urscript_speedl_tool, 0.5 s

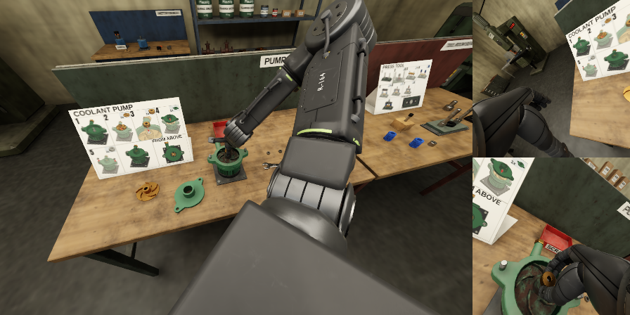R -33 466 462, -15 99 0, -2 0 100, 20, tips 13 21 104, 20 54 105, 5 54 105, -8 33 52, -17 33 47. L -476 293 121, 0 100 0, 83 0 -57, 81, tips 13 10 103, 18 -89 104, 3 -90 105, -11 -90 102, -24 -88 86. Base. Head -56 48. Camera 598, 0 74 67, 100 0 0

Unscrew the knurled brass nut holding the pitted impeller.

speedl(in_tool([0.005, 0.000, -0.001, 0.14, -0.19, -1.96]), a=5) # right
rq_move(240) # right
set_thumb([0.000, 0.007, -0.003]) # right
set_index([0.001, -0.003, -0.001]) # right
set_middle([0.000, -0.005, -0.002]) # right
set_ring([0.000, 0.002, -0.005]) # right
set_little([0.000, 0.002, -0.006]) # right
speedl(in_tool([0.000, 0.000, 0.000, 0.00, 0.00, 0.00]), a=5) # left
rq_move(0) # left
set_thumb([0.000, 0.000, 0.000]) # left
set_index([0.000, 0.000, 0.000]) # left
set_middle([0.000, 0.000, 0.000]) # left
set_ring([0.000, 0.000, 0.000]) # left
set_little([0.000, 0.000, 0.000]) # left
set_base([0.000, 0.000, 0.000])
set_head([0.00, 0.00])
